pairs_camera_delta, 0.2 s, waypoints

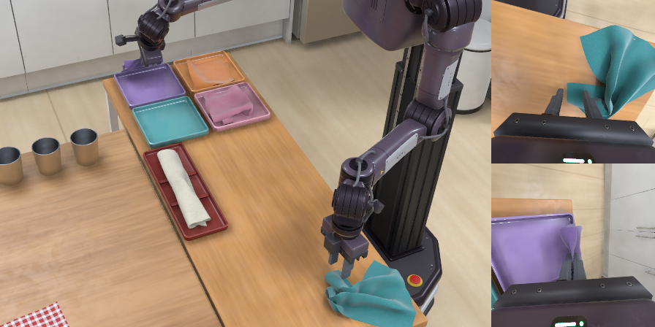R -302 -309 2217, -26 31 92, -31 -92 22, 3. L 214 233 1695, -3 74 67, 52 58 -62, 38. Base. Camera 1339, 3 -74 -67

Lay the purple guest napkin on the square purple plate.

R: position x=+6 y=+16 z=-4 rotation rx=+0.9 ry=-0.2 rz=+0.3 grip=+1 | L: position x=+0 y=+0 z=+0 | base forward=+0 left=+0 turn_left=+0.0
